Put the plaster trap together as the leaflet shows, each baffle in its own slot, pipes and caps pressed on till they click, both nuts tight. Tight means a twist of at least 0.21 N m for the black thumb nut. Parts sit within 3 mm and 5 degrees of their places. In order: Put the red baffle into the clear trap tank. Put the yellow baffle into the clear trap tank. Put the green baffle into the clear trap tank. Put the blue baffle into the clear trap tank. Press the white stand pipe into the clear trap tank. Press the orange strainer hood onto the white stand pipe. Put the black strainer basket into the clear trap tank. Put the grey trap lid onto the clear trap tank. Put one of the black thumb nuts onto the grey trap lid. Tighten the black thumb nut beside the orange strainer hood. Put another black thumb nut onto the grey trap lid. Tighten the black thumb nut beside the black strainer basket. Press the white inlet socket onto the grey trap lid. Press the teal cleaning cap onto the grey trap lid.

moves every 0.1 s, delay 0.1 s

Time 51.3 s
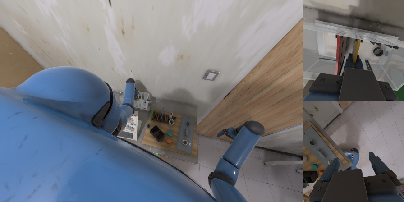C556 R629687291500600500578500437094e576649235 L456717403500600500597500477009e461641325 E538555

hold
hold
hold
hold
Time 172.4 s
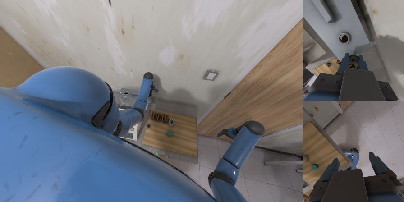C556 R629687291500600500578500437094e576649234 L494696395500600500581500559028e476644318 E538555

L500505500
L500504499
L500504499
L500505500
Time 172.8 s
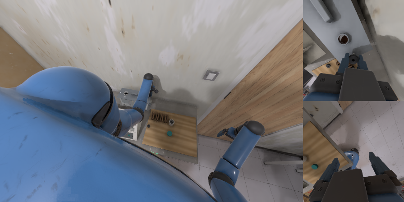C556 R629687291500600500578500437094e576649234 L494698395500600500581500559028e476645318 E538555

L500504500
L500502500
L500502499
L499503499
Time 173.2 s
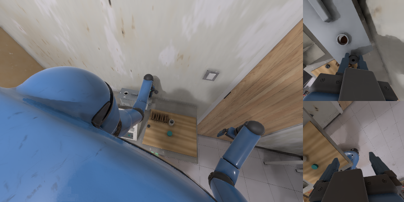C556 R629687291500600500578500437094e576649234 L494700395500600500581500559028e476645318 E538555

hold
L500502500
L500503500
L500502500
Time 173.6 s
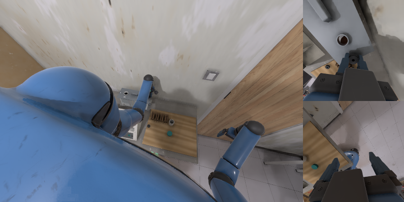C556 R629687291500600500578500437094e576649234 L494701395500600500581500559028e476645318 E538555

L500502500
L500502500
L500502500
L500499500
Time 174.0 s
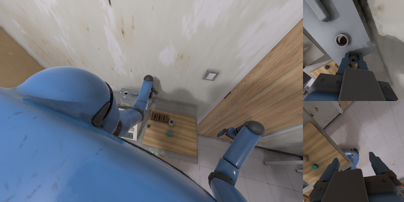C556 R629687291500600500578500437094e576649234 L494702395500600500581500559028e476645318 E538555

hold
hold
hold
hold
